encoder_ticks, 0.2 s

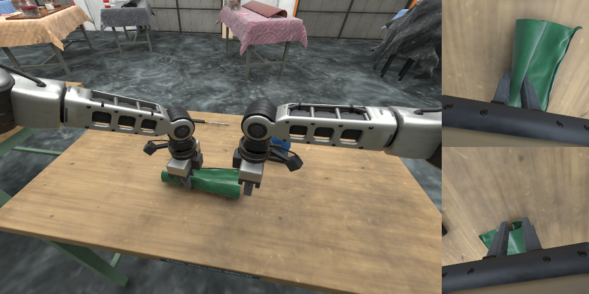R joints 82 24 -95 99 82 -83 -3, 417 -56 917, 0 0 -100, -98 21 0, 24. L joints 94 26 -118 91 94 -63 -38, 458 114 875, 0 0 -100, 98 -20 0, 18. Torso joints 448. Base. Camera 123 4 1327, 73 3 -68, 5 -100 0
2984,2326,970,3176,2977,1100,2017,24,3117,2342,702,3083,3115,1326,1611,18,448,0,0,2048

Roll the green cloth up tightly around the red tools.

2984,2326,970,3175,2978,1100,2017,24,3115,2341,701,3081,3114,1328,1611,12,448,0,0,2048
